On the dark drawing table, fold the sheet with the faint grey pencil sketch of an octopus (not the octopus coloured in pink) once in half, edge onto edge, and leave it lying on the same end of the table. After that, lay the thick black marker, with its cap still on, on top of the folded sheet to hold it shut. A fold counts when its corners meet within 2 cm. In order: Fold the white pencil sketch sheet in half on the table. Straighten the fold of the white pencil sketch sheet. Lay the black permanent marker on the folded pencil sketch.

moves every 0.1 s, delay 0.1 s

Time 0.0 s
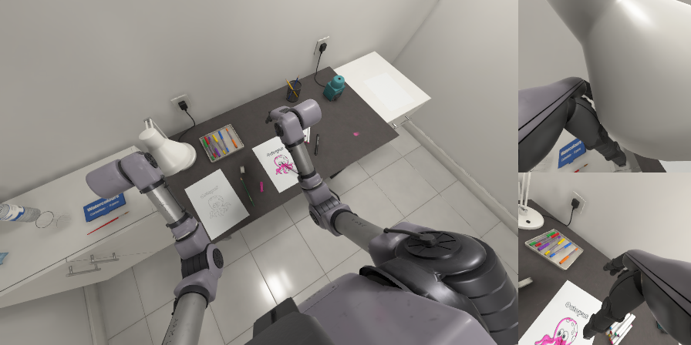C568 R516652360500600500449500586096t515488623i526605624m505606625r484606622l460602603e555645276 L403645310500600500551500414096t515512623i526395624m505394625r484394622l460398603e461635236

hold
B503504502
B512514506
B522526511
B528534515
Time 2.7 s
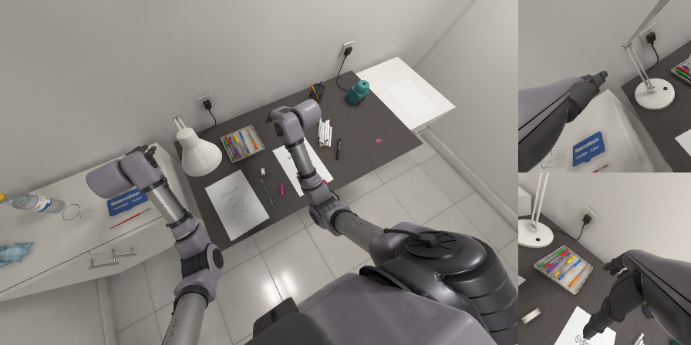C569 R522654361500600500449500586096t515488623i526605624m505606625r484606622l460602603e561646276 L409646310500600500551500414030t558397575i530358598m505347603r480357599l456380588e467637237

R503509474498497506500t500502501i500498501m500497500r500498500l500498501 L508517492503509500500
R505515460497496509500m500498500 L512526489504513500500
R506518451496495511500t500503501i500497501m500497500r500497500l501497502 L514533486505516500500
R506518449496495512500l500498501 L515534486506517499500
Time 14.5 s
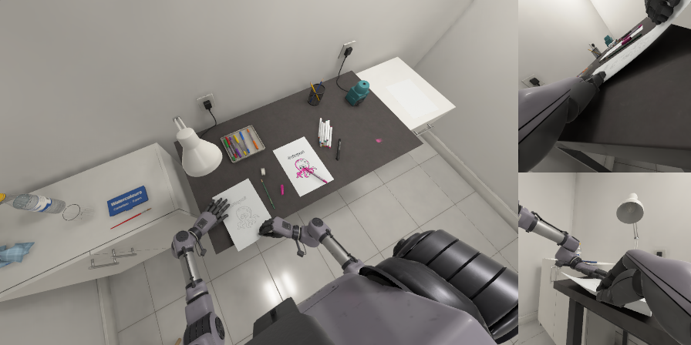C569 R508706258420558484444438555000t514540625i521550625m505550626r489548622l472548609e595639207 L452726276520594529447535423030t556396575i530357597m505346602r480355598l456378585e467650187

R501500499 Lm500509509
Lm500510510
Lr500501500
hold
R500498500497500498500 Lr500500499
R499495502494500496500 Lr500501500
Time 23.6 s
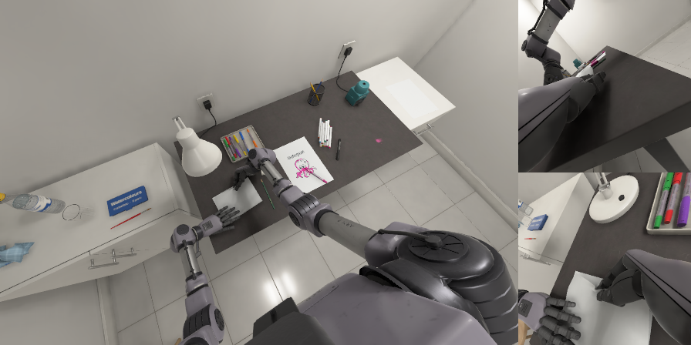C569 R475705312463542417438555555000t514540625i521550626m505549626r489547621l472545608e542639272 L460725267527595518420532449031t556396575i530355595m505345600r480354597l456378585e466649192

Li500501501m500509509
L500504498m500509510
R501499498t502512495i499494497m500498497r500503500l499505501
R501497498t501508497i500497498m500499498 Lm500509510
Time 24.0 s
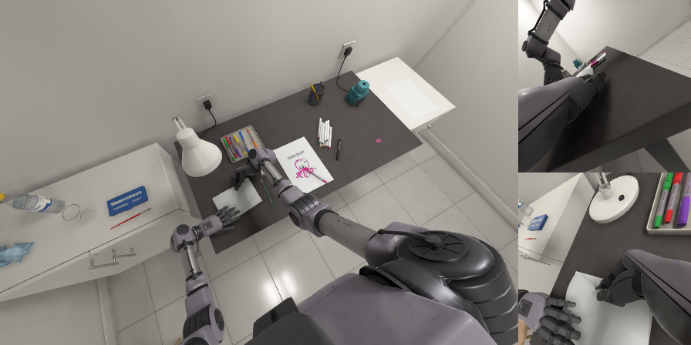C569 R475705312463542417438555555000t514540625i521550626m505549626r489547621l472546608e542639272 L460725268527595518420532449030t556396575i530356596m505345600r480355597l456378585e466649192

R501496499t501500499i500504500m500504499r499507500l498511501 Lm500510510
R500495500t501501500i500501500m500502500r500503500l499506500
R500493500t501497500i500504500m500505500r500505500l499506500 Lm500510510
R500492503t501499500i500501500m500502500r500502500l499504500 Lm500511511
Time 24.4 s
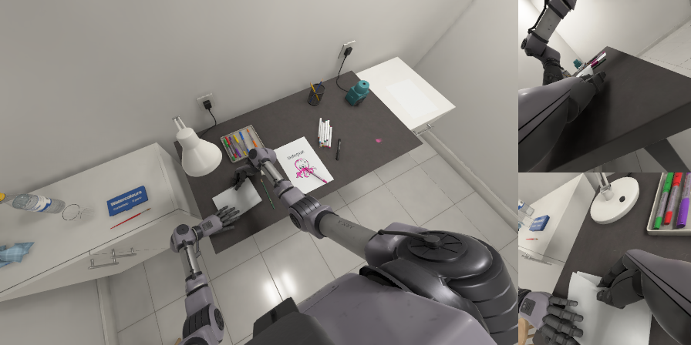C569 R476707314464542417437555555000t515540625i521554626m505553625r489553621l470554609e544644274 L461729271527595518421533449030t556396575i530357597m505346601r480355597l456378585e468653195

R502487520t500495499i501505499m500505500r500505500l499505500
R508482536501500501500t500499500i500501500m500501500r500501500l500501500
R523477532506502504500t500496500i500503500m500504500r500504500l499503500
R538477513511503507500t500494500i500505500m500506500r499506500l499505500 L500505498m500511511
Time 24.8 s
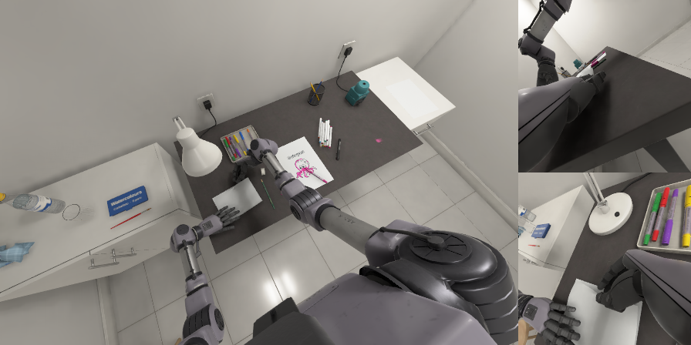C569 R478697321463542418437553556005t515537624i521557625m505556625r488556621l470558609e543637276 L460725268527595518420533449030t556396575i530357597m505346601r480356598l456378585e466649192

R548479495513504508500t500491500i501509500m500509500r499509500l498508500 Lm500511511
R546480490514503509500t500491500i501509500m500509500r499509500l498508500
R532486488514497509500l499506500
R515494487513491508500 Lm500512512
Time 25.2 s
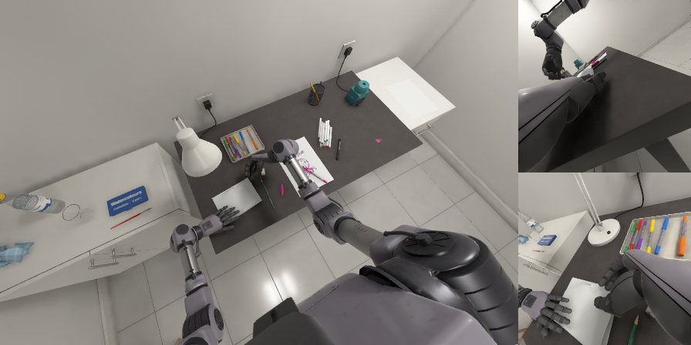C569 R495689321454553429435534568023t515528624i522566625m505566625r488566621l468566609e564645266 L460725268527594518420533449030t556396575i530357597m505346601r480356598l456378585e466649192

R503499488513488507500
R500501489513488506500 L500504497
R498501489513487505500
R499502489513487505500
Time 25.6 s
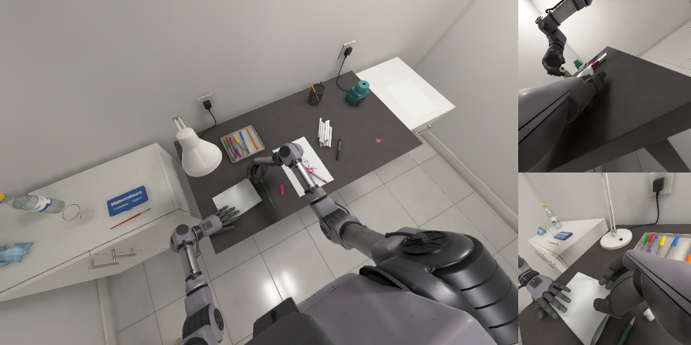C569 R497688317460563433422514560026t515526624i522567625m505568625r487568621l467568609e569647262 L460725268527594518420533449030t556396575i530357597m505346601r480356598l456378585e466649192

R499502489512487505500 L500505497
R500502489512487505500 Lm500512513
R499501489513487505500 Lm500513513r500502503
R499501489513488505500
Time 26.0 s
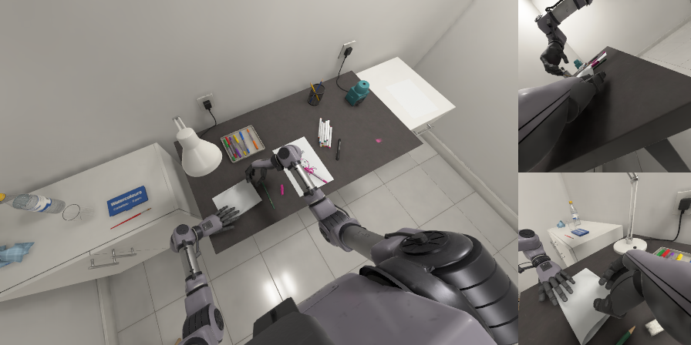C569 R497689313467572439411498546026t515526624i522567625m505568625r487568621l467568609e568647260 L460725268527594518420533449030t556396575i530357597m505346601r480356598l456378585e466649192

R499501489513487505500 Lm500511511
R499502489513487505500m500499500l500499500 Lm500512512
R500502489513488505500
R500502489513488505500 Lr500502502
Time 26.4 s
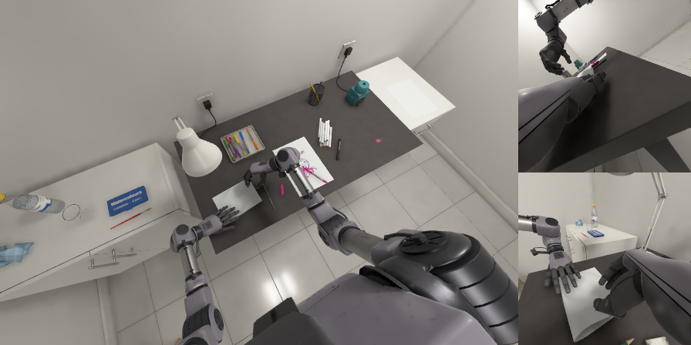C569 R497690309472581448405484527026t515526624i522567625m505567625r487568621l468568609e567648257 L460725268528594518420533449030t556396575i530357597m505346601r480355598l456378585e466649192

R500502489513487505500
R499501489512487505500t500501500
R500501489513487505500 Lm500512512
R500502488513487504500
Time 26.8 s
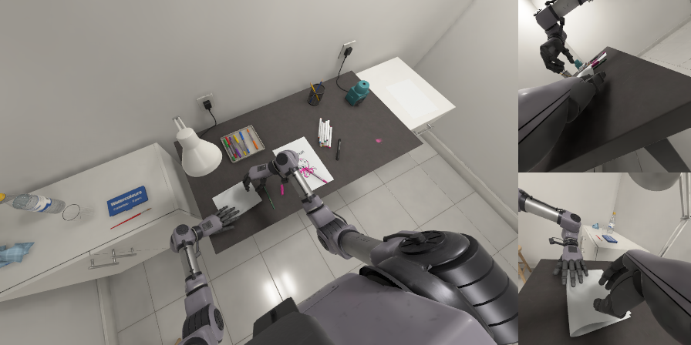C569 R497691305474588459404474505025t515527624i522567625m505567625r487568621l468568609e567649254 L460725268528594518420533449030t556396575i530357597m505346601r480355598l456378585e466649192

R500502489512488504500 Lm500512511
R500502488512487505500i500499500r500499500 Lr500502502
R500502489513487505500 Lm500513512
R500503488513487505500
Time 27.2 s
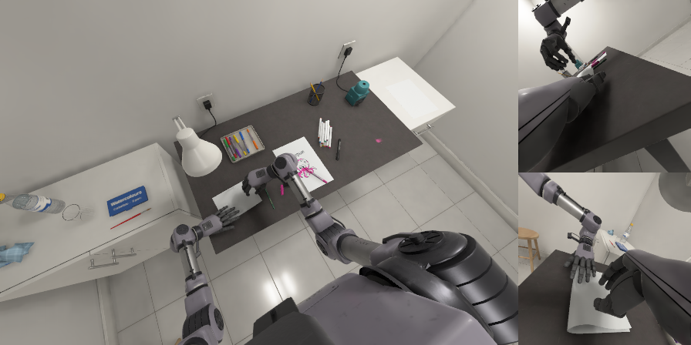C569 R497692301474592472407468482025t515527624i522567625m505567625r487567621l468568609e565649250 L460725268527594518420533449030t556396575i530357597m505346601r480355598l456378585e466649192

R500504488513488505500
R500508486512488504500 Lr500502501
R498523483508492503500 Lm500513513
R497537480504496502500
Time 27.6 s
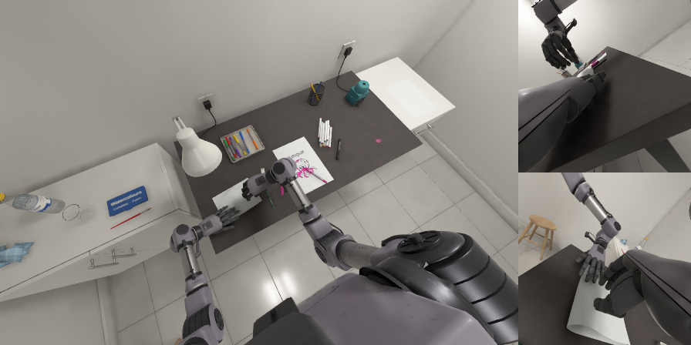C569 R496695296472595484414468460024t515527624i522566625m505567625r487567621l468568609e563650245 L460725268527594518420533449030t556396575i530357597m505346601r480356598l456378585e466649192

R499535485
R501524493 Lm500514513r500502502
R502516498 Lm500514514r500502503
R502512499
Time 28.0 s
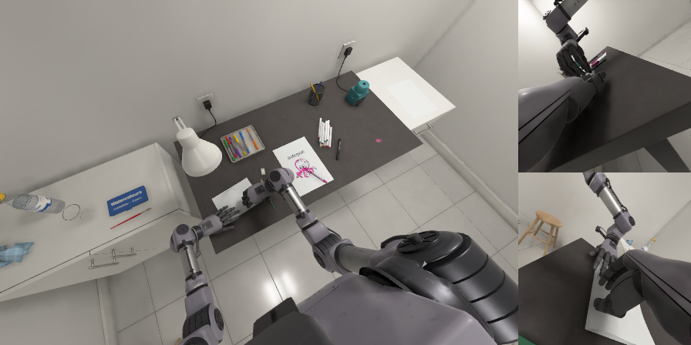C569 R496707292471595486415467458024t515527624i522566625m505567625r487567621l468568609e562650241 L460725268527594518420533449030t556396575i530357597m505346601r480356597l456378585e466649192

R501507499 Lm500514514
Lr500501502
R499505497t499495501 L500504497
Lm500514513r500501501
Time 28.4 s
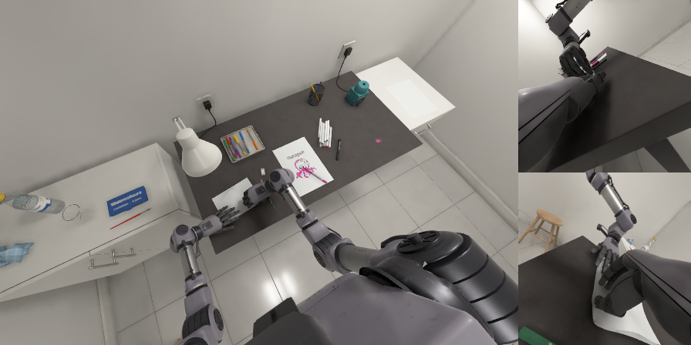C569 R497709292471595486415468458020t516531623i522566625m505567625r487567621l468568609e562650242 L460725268528594518420533449030t556396575i530357597m505346602r480356598l456378585e466649192

Rt498493502
L500505497
R499504497t498492502 Lr501500500
R499503497t498491502 L500504497
R499503497t498491502 Lm500514513
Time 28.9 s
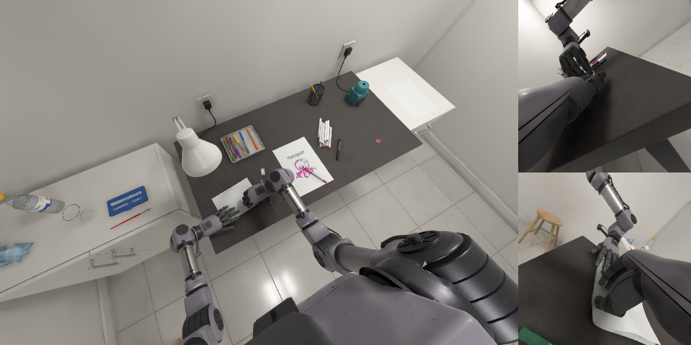C569 R496709292471595486415468458021t516531624i522566625m505567625r487567621l468568609e562650242 L460725268528594518420533449030t556396575i530357597m505346602r480356598l456378585e466649192

Rt498490502 Lr500499500
hold
hold
Rt498490501 Lr500500499
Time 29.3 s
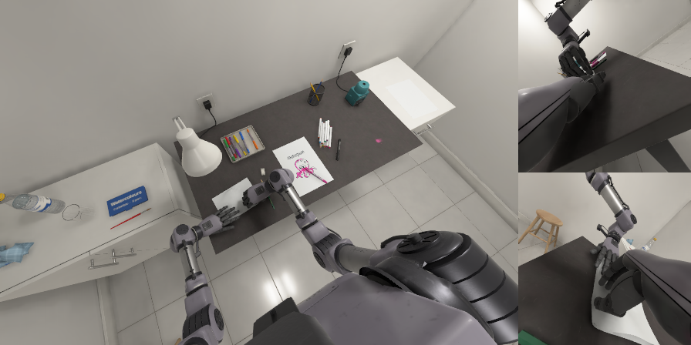C569 R496708292471595486415468458023t515529624i522566625m505567625r487567621l468568609e562650241 L460725268527594518420533449030t556396575i530357597m505347602r480355598l456378585e466649192

R500499498 L500501497498500502500r500501500
R500492498500500499500 L500493496499500501500r500500499
R501483499 L500485496
R500476499t500499500 L499479498499500501500m500509508
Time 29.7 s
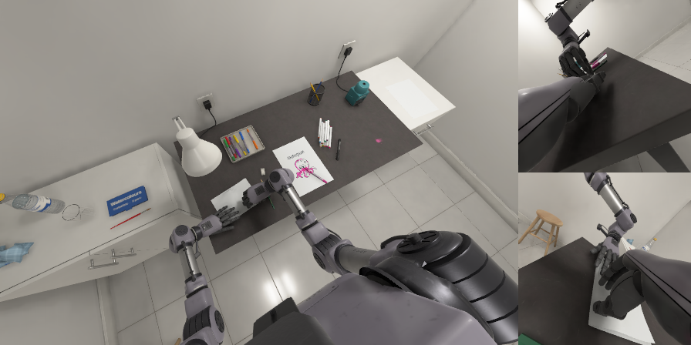C569 R497710295472595486415469457031t514521625i522566625m505567625r487567621l468568609e563654244 L461726270528594518421533449026t556396575i530357597m505354609r480356597l456378585e468653194

R504472503t501506499 L499472498m500501500
R510466507t501507499 L495463493m500493494
R520469512 L489462484m500489491
R531478517t501503500 L483467474m500489490
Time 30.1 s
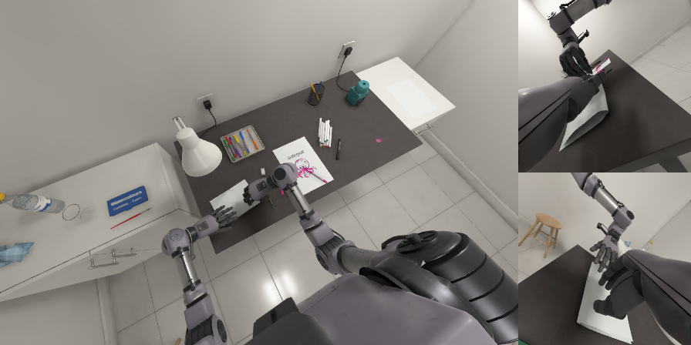C569 R500697296472595486415469457026t514525624i522566625m505567625r487567621l468568609e565654244 L459713268527595518420532449025t556396575i530357597m505355610r480355597l456378585e470654188

R538487522 L478472468
R541489524 L477474466m500499498
R540489523 L477474467m500501500
R540489523 L477474466
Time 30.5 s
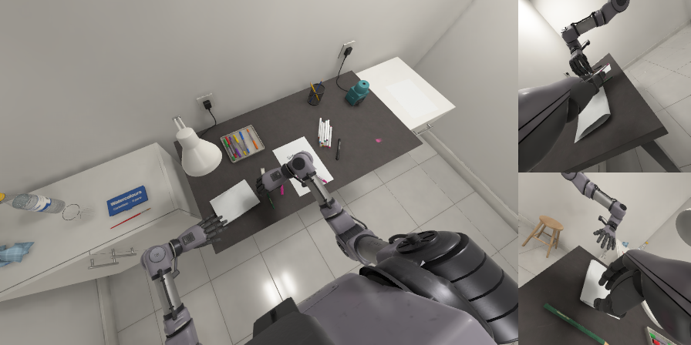C569 R515691305472595486415469457024t515527625i522566625m505567625r487567621l468568609e583652253 L450701255526595518420532448028t556396575i530357597m505350606r480355597l456378585e462652173

R540489523 L476474466m500496495
R539490523 L477474467
R535491521 L479476470
R528492516 L483482476
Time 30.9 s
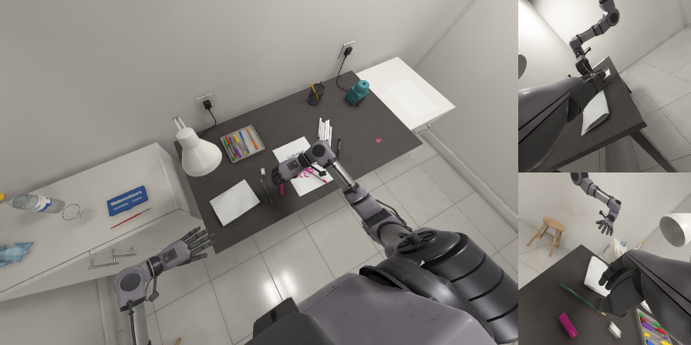C569 R532686315472595486415469457024t515527625i522566625m505567625r487567621l468568609e602644265 L441690241526595518420532448028t556396575i530357597m505350606r480355597l456378585e444642154

R518495510 L489489485m500497496
L495495493m500501500
hold
Lm500497495
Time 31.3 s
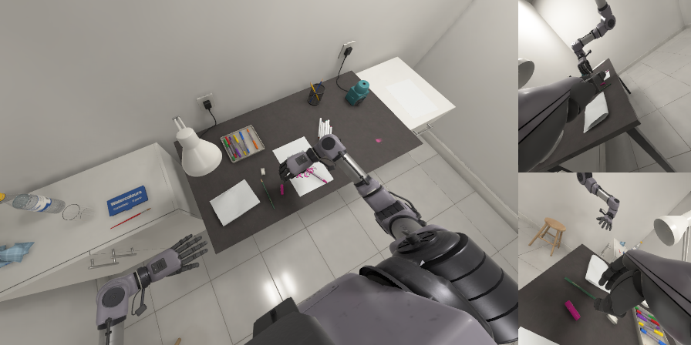C569 R538684319472595486415469457024t515527625i522566625m505567625r487567621l468568609e611638270 L438686236527595518421532448027t556396575i530357597m505351608r480355597l456378585e433632144

hold
hold
hold
R499500501
hold
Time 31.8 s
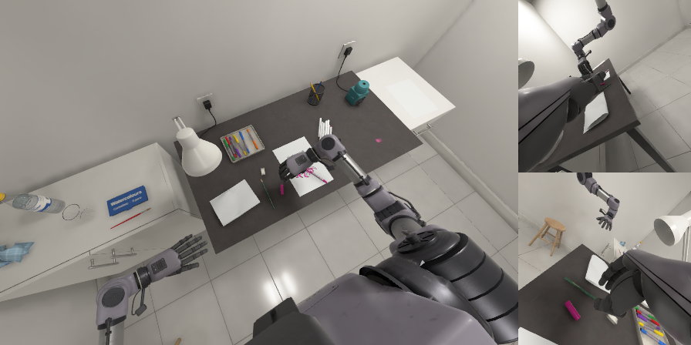C569 R538684319472595486415469457024t515527625i522566625m505567625r487567621l468568609e610638270 L437686236527595518421532449028t556396575i530357597m505350606r480355597l456378585e433632144

Lm500501500
Lm500497496
hold
L500501501
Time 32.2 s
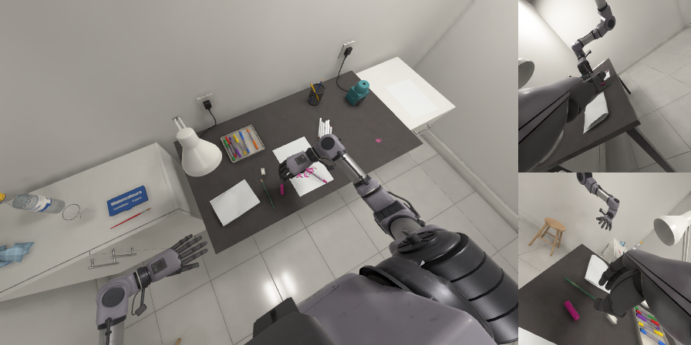C569 R537684319472595486415469457024t515527625i522566625m505567625r487567621l468568609e610638270 L437686236527595518421532449027t556396575i530357597m505352608r480355597l456378585e433632144

L502507506
L504514513
L508522522499499500500
L509528528499498501500
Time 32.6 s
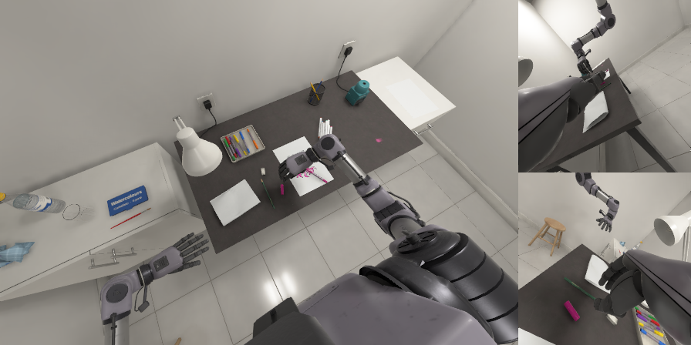C569 R537684319472595486415469457024t515527625i522566625m505567625r487567621l468568609e610638270 L438689238527595518420532449028t556396575i530357597m505350606r480355597l456378585e437636148

L510532531
L510532531499498501500
L510531530499498502500
L510532529500498502500
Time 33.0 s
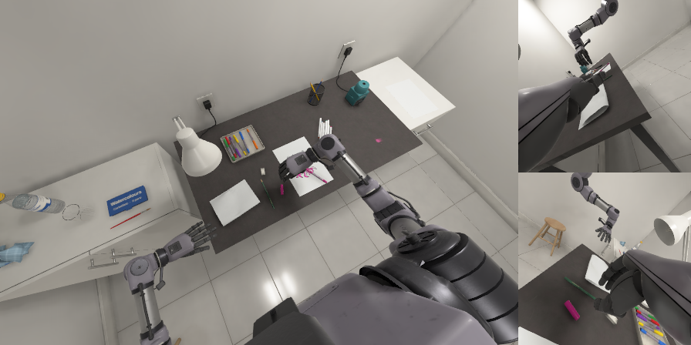C569 R537684319472595486415469457024t515527625i522566625m505567625r487567621l468568609e610638270 L442702251526595517422531446028t556396575i530357597m505350606r480355597l456378585e451649166

L510534525
L508535521500499501500
L505530512
L502523505
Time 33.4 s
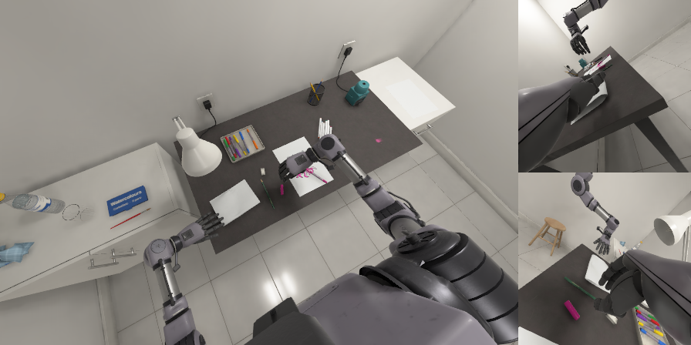C569 R537684319472595486415469457024t515527625i522566625m505567625r487567621l468568609e610638270 L446716261525595517422530445028t556396575i530357597m505350606r480355597l456378585e459653181

L500517500
L499515499
L499513500
L500511500
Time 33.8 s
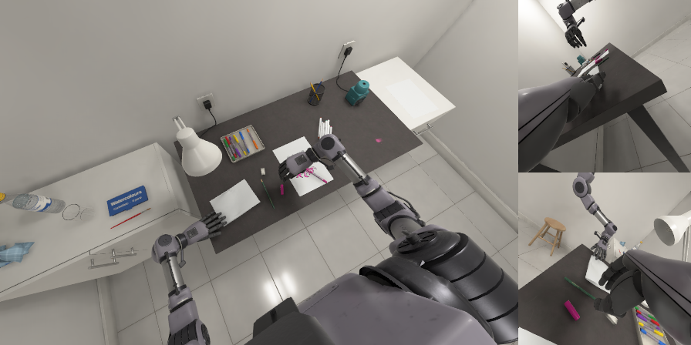C569 R537684319472595486415469457024t515527625i522566625m505567625r487567621l468568609e610638270 L446724263524595517422530445028t556396575i530357597m505350606r480355597l456378585e459653186

L500509500
L500508499m500497496
L500507499
L500506499m500500498
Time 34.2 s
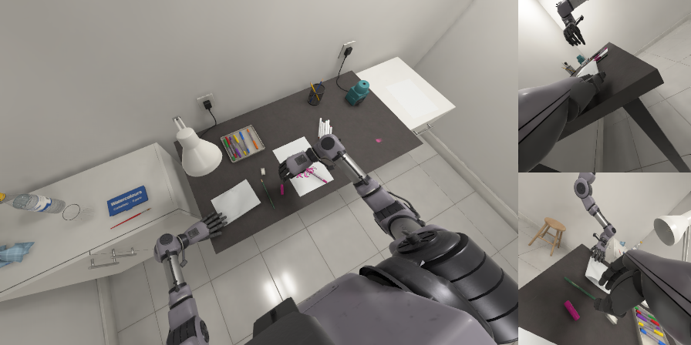C569 R537681315472595486415469458024t515527625i522566625m505567625r487567621l468568609e609634266 L445724260525595518422531445030t556396575i530356596m505346602r480355597l456378585e457649185

L501505499
Lm500504503r500500501
Li500502502m500504503
L501502499i500502503m500504503r500501502
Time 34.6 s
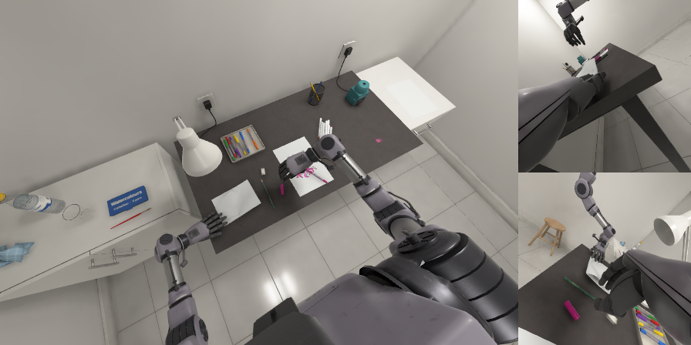C569 R537681315472595486415469458024t515527625i522566625m505567625r487567621l468568609e609634266 L445725260526595519422532446031t556396575i530356595m505345600r480354596l456378585e456649185

L500498499i500502503m500504503
L500493499i500502503m500502499
L500486499m500500497
L500477499i500501500m500498495r500500499
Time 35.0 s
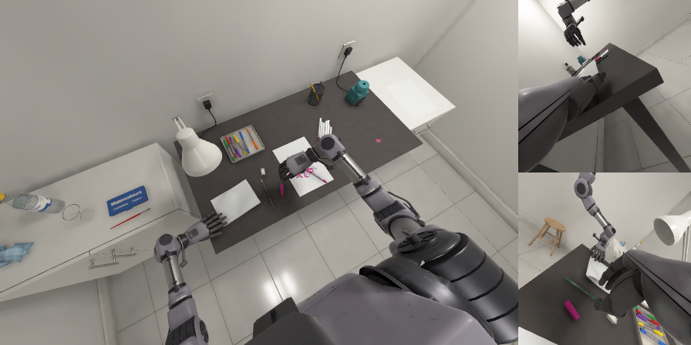C569 R537684319472595486415469457024t515527625i522566625m505567625r487567621l468568609e610638270 L446727263525595519423531445029t556396575i530357598m505347603r480355598l456378585e458652187

L499468497i500500499m500499500
L497462493499500500500i500499498m500502503
L493464482m500502504
L491470472m500500501
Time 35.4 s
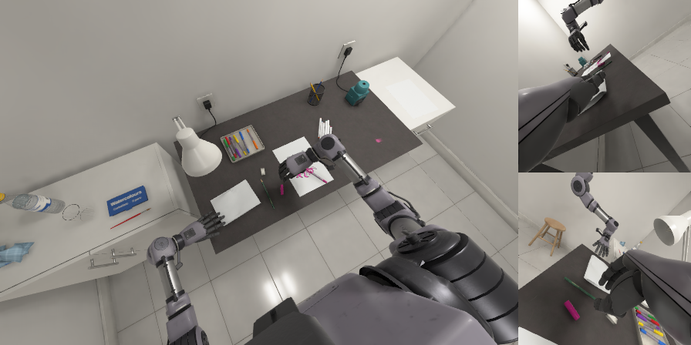C569 R537684319472595486415469457024t515527625i522566625m505567625r487567621l468568609e610638270 L446715261524596517422529444029t556396575i530358598m505347601r480356597l456378585e459653181

L489474466
L488474464
L487474464
L488475466
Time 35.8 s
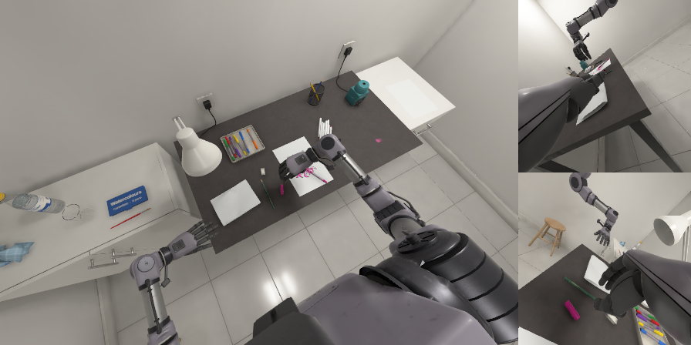C569 R537684319472595486415469457024t515527625i522566625m505567625r487567621l468568609e610638270 L441703248523596517422529444029t556396575i530357597m505346602r480355597l456378585e451648163

L491480473
L494486480
L497492489
hold
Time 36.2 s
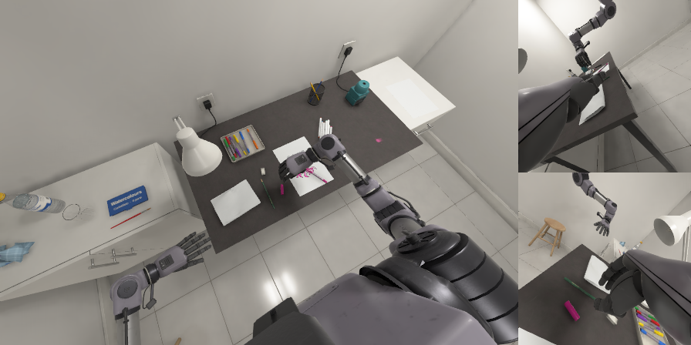C569 R537684319472595486415469457024t515527625i522566625m505567625r487567621l468568609e610638270 L438694237524596517422529444029t556396575i530357597m505346602r480355597l456378585e440637147

hold
hold
Ri500501500
Rt500496501i501506502m500496498r500499500
Rt499484502i501516502m500484486r501488493l501494499
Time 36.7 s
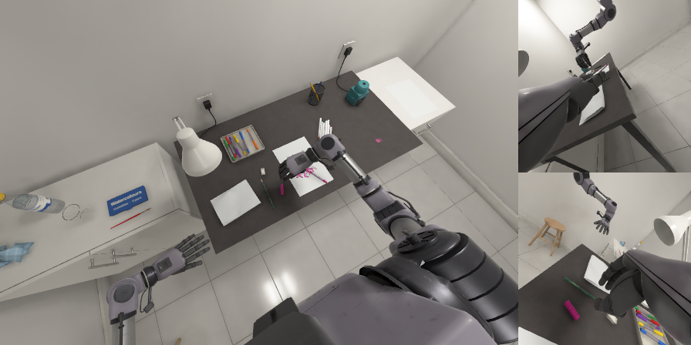C569 R537684319472595486415469457024t515527625i522566625m505567625r487567621l468568609e610638270 L437693236524596517422529444029t556396575i530357597m505346602r480355597l456378585e439636146

Rt500471501i503528501m500479469r502475475l504480489
Rt500467498i503529499m500481459r501476458l506471471
Ri502520498m500491467r500486454l504477460
Rt500487497i501511498m500500481l501490466
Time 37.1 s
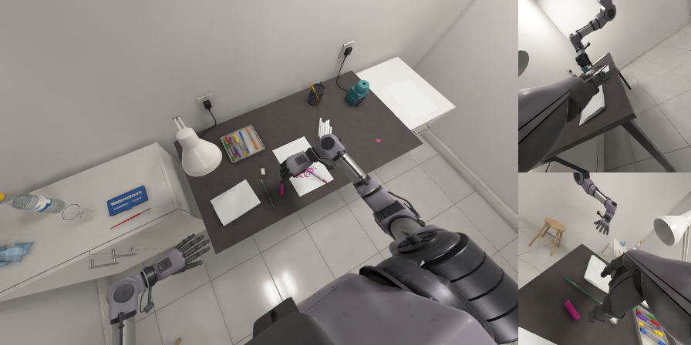C569 R537684319472595486415469457053t515501626i525593627m505545595r489543597l472547597e610638270 L437694236524596517422529444029t556396575i530357597m505346602r480355597l456378585e439636146

Ri500505498m500500491r500499489l500499481
Rt500497499m500501496r500501496l500500493
Rl500500495 B500499500
Rr500501498 B500491500
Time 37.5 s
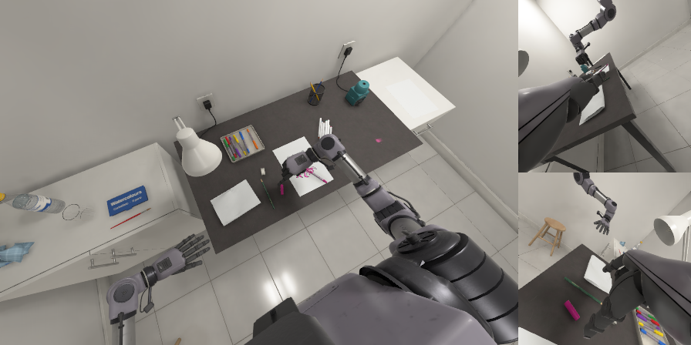C569 R537684319472595486415469457069t515488623i525601626m505543575r489539568l473537563e610638270 L437694236524596517422529444029t556396575i530357597m505346602r480355597l456378585e439636146

B499477500
R503500502 B498461500
B497449499
B497443499
